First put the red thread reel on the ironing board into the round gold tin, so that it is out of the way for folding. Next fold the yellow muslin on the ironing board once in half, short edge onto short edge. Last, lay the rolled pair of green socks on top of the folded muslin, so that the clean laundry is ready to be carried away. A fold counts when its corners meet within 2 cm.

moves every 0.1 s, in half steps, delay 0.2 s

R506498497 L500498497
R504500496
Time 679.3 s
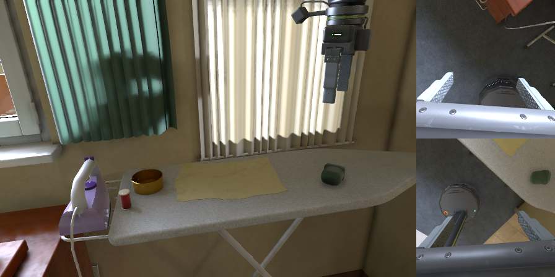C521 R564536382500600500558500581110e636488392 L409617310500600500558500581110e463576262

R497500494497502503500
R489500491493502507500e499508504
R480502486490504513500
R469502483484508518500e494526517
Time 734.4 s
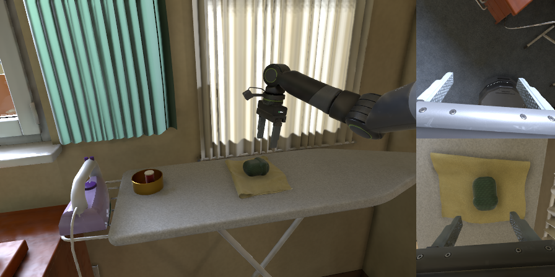C521 R547590457487599496473500596082e600554405 L409617310500600500558500581110e463577262

hold
hold
hold
hold
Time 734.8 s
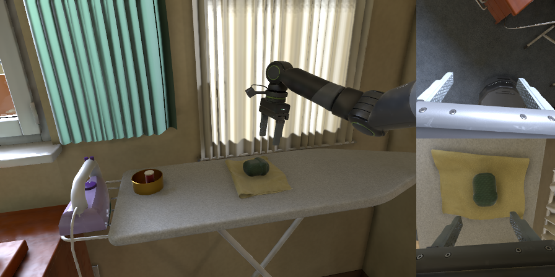C521 R548589458487599496473501596082e601553405 L409617310500600500558500581110e463577262

hold
hold
hold
hold
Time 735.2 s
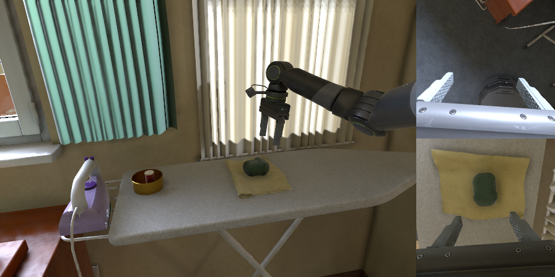C521 R548589458487599496473501596082e601553405 L409617310500600500558500581110e463577262

hold
hold
hold
hold
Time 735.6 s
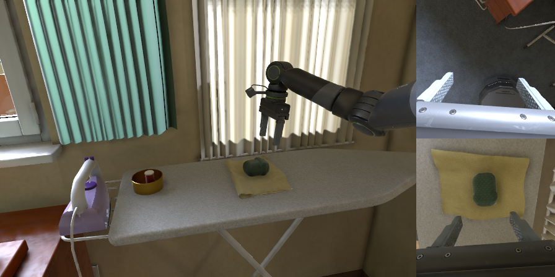C521 R548589458487599496473501596082e601553405 L409617310500600500558500581110e463577262

done
